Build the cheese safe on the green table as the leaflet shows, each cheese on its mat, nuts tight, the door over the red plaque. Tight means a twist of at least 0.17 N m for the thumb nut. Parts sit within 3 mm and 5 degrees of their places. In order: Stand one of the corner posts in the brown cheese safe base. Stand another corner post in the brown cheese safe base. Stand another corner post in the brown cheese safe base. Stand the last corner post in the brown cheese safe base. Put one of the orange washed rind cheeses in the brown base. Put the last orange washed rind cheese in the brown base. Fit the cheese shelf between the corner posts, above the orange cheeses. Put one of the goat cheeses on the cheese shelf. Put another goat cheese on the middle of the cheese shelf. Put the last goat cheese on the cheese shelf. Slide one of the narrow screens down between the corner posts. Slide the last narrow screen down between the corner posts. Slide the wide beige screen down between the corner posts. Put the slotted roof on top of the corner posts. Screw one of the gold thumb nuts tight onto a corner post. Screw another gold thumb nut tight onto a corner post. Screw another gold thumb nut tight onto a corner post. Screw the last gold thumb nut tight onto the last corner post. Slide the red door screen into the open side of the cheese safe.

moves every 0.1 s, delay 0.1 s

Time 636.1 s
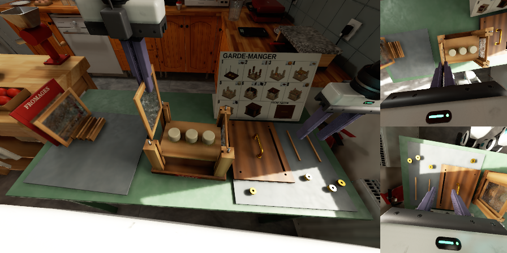C553 R592590309500600499400500507050e633536246 L475557324501600500599500489005e406499293 E506553

L500503500
L500503500
L500503500
L500503500
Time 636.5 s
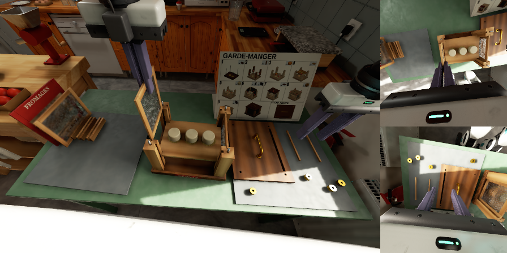C553 R592590309500600499400500507050e633536246 L475559324501600500599500489005e406499293 E506553

L500503500
L500502500
hold
hold
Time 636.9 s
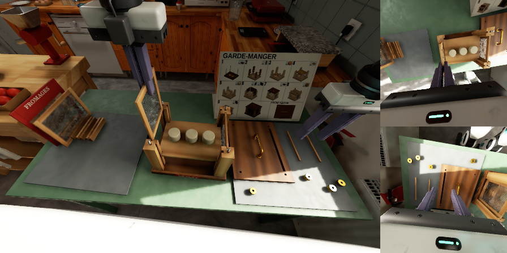C553 R592590309500600499400500507050e633536246 L475560324500600500599500489005e406499294 E506553

hold
L500501500
L500503500
L500507500
L501509500
L500512500
